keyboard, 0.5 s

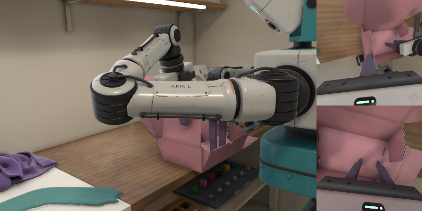R 203 365 1002, -1 100 1, 63 0 77, 56. L 70 223 849, 18 96 19, 67 -27 70, 0. Base. Camera 380, -1 20 98, 100 4 0

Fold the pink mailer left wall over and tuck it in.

L> d11 f4 w24 k6 j5
